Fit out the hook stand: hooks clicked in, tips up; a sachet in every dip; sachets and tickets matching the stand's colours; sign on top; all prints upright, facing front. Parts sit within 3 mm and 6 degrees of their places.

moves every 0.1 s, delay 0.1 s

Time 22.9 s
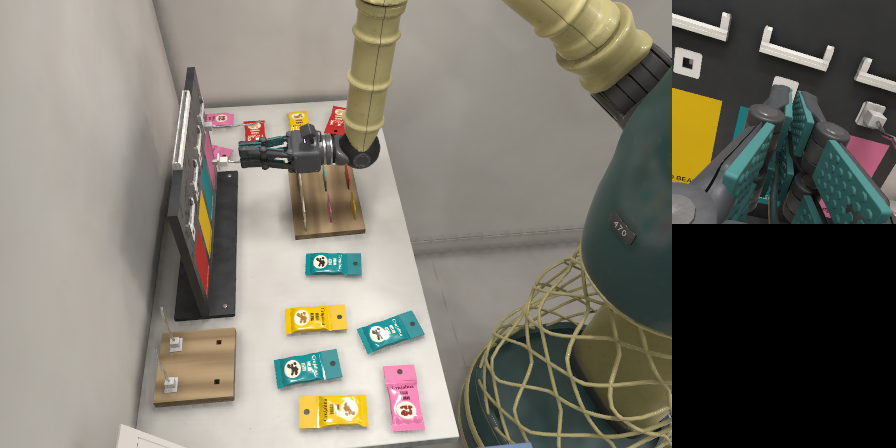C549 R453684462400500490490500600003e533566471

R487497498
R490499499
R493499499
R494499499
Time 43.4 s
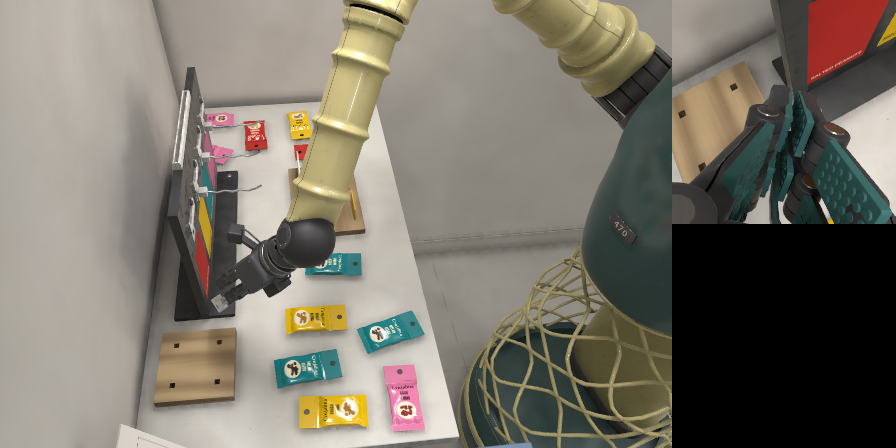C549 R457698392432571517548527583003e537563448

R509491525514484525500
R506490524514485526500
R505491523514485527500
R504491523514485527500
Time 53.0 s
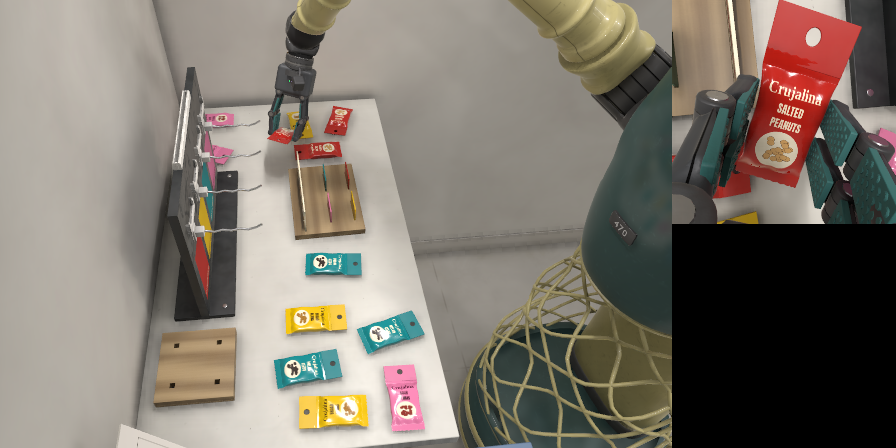C549 R475704501473585455406487531046e538560469

R526482446480517509500e534466529
R520485442480519510500
R515488442481519512500
R509493443483519513500e508496519
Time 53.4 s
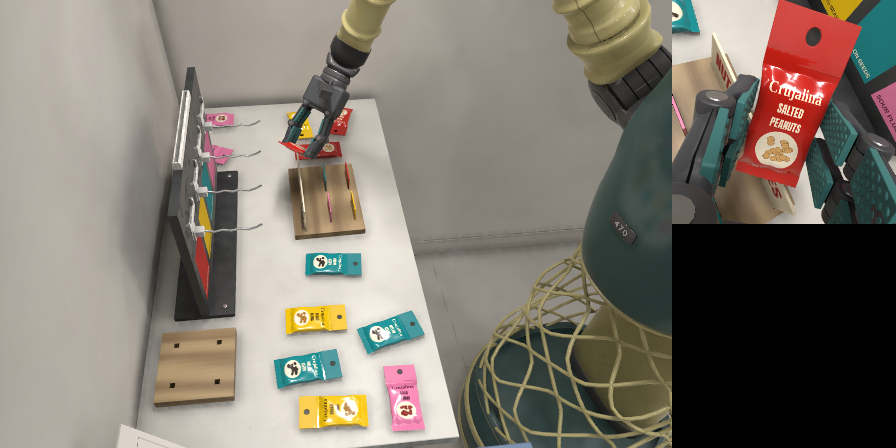C549 R484697474443561445424485563046e551549481

R503497446484519513500e493507504
R498501447486518513500e481516492
R495503448487519514500e473525483
R492505448487520515500e466533477
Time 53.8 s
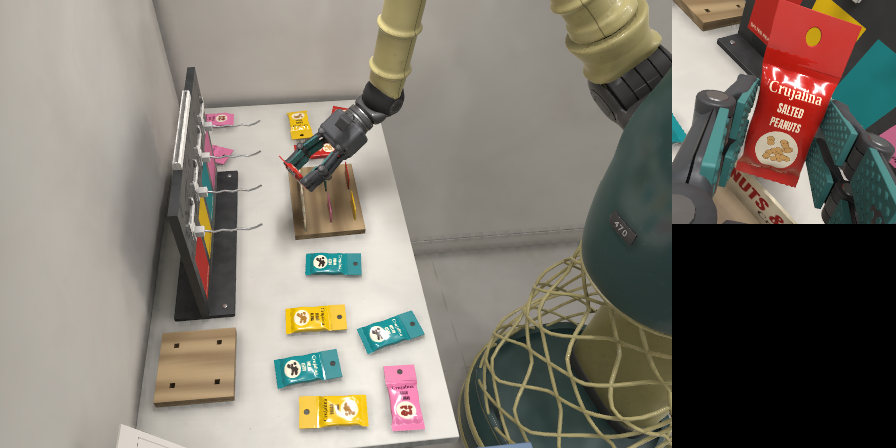C549 R483697454421540453444487582046e544554478

R490507447488520516500
R489509445488521516500
R489509446488521516500
R491508452489519515500
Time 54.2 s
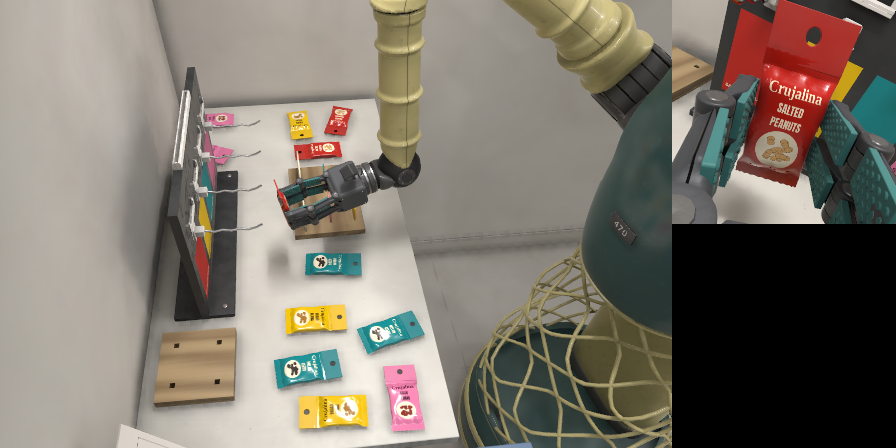C549 R478700428403510479478495598046e528573465

R494506463492514512500
R496504476495509508500
R499502489
R501501497499501501500
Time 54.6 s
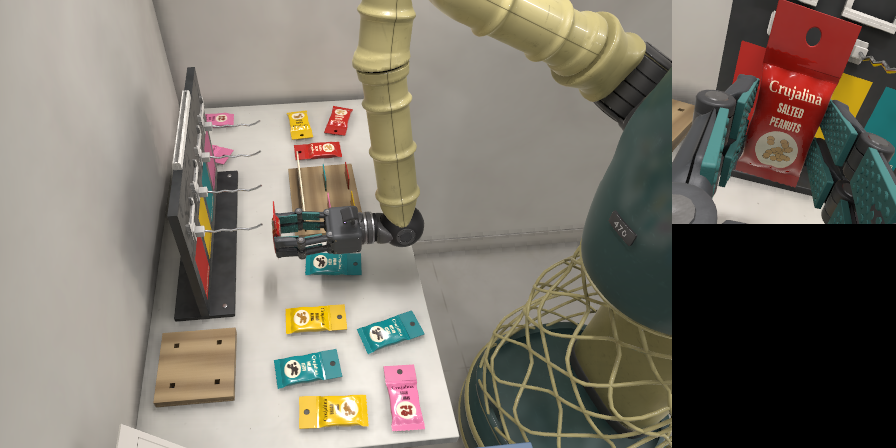C549 R476702420400500490490499600046e521586457

hold
hold
R500496489
R500493481499499499500
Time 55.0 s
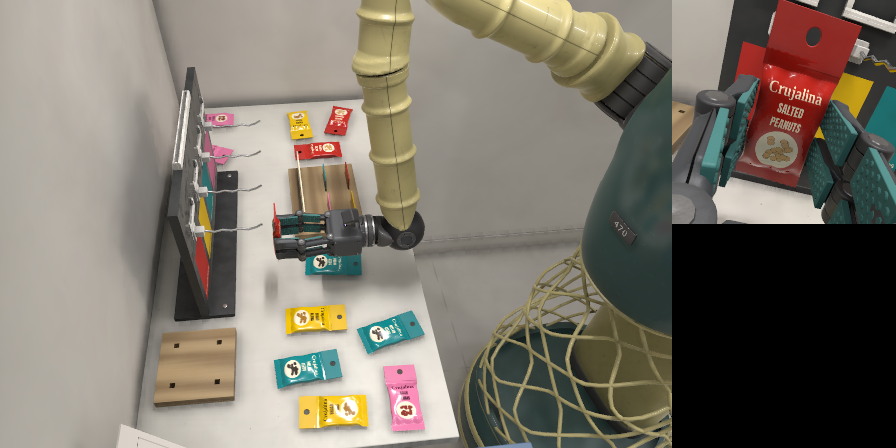C549 R476701418400500490490500600046e521586456

R497495485
R492499494
R488502498
R487502499
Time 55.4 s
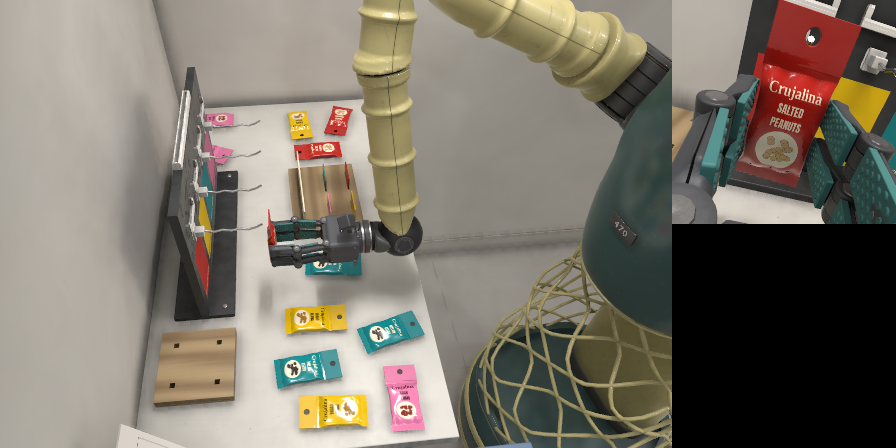C549 R473700414401501490490501599046e522585455

R488503498
R488505499
R486506499
R484505498
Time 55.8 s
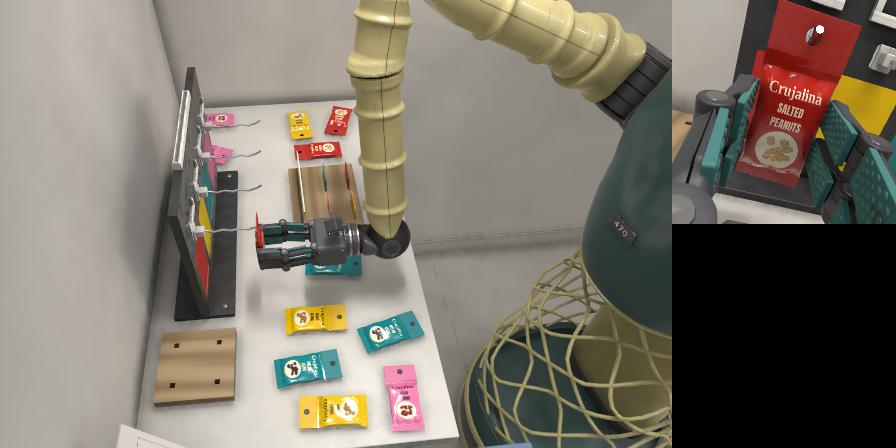C549 R466703413401501490490501599046e521587454

R484501498
R484497499
R484499499
R484502498
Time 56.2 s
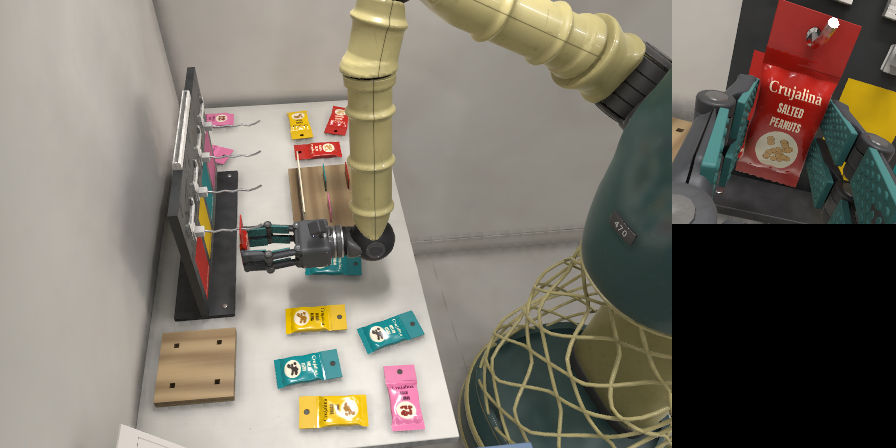C549 R460702413401501490490501599046e521587455

R483500498
R483497498
R484498498
R486502498
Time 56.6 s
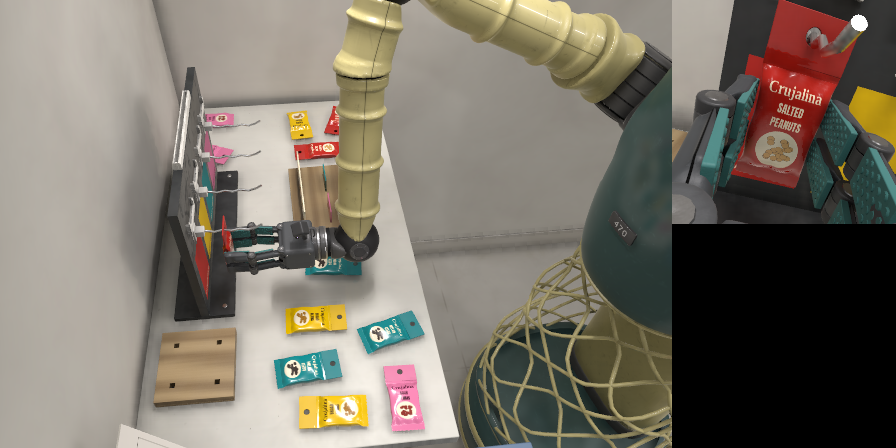C549 R451703412401501490490501599046e520588455

R491504499
R497503500
R500501500
hold
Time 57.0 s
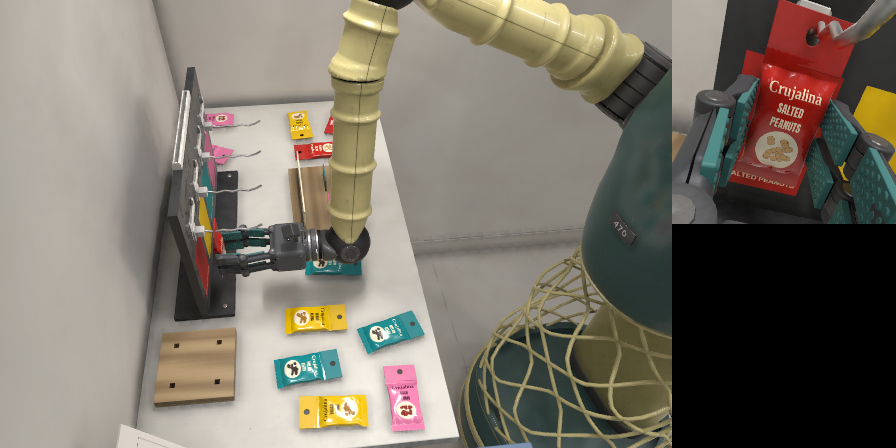C549 R450704412401501490490501599046e520589454

hold
R501500500500500500524
hold
hold
hold
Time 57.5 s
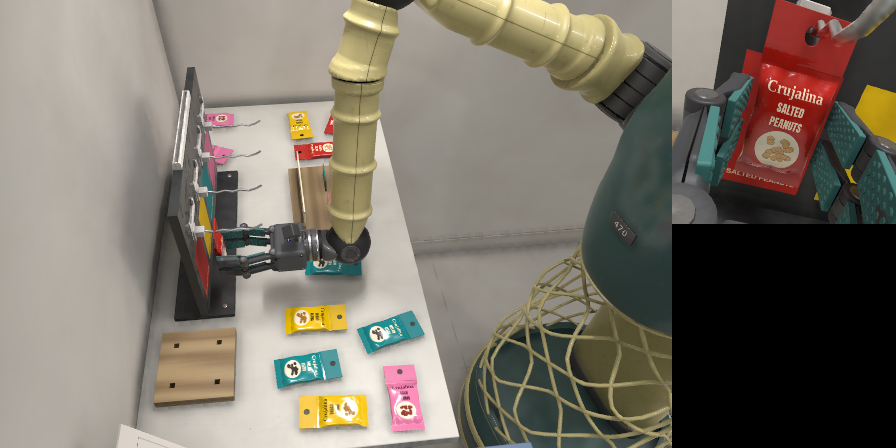C549 R450704412401501490490501599070e520589454

R508499500
R523499502
R538500506501500500504e501497503
R550500511502499499500
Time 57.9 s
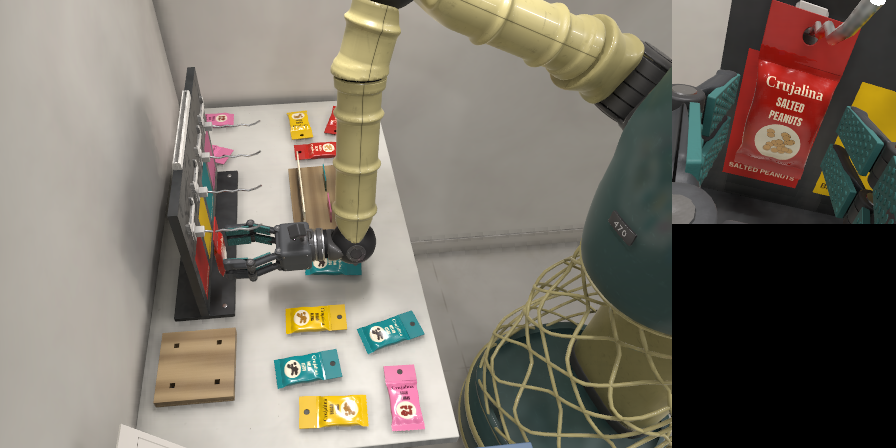C549 R457704413401501489489501599070e520588455

R546500525504494495500
R532500544507488489500
R519500557510485486500
R515500561511483484500
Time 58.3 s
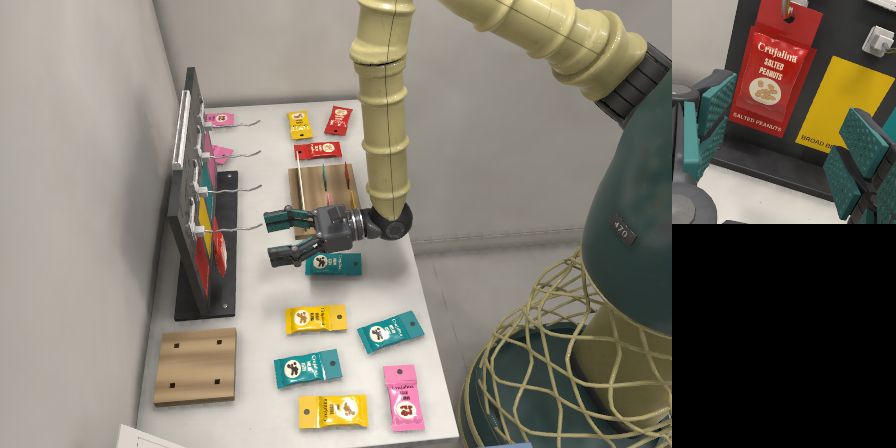C549 R473704427403514478477494597074e526576465

R514501561511483484500
R514501562512483484500
R514502562512484483500
R514502562513485483500
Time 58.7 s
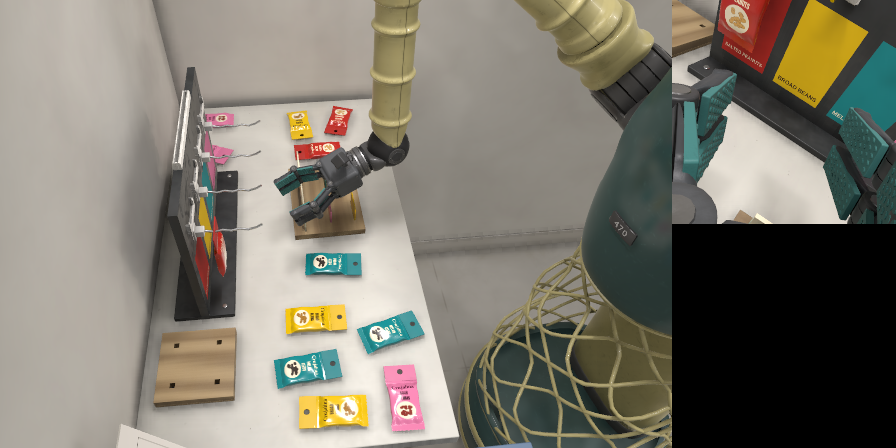C549 R480704453418540459451487586074e540560483

R514504562514485484500
R514505563514485485500e524483526
R513507564515486485500e517488515
R513508564516487485500e508493501
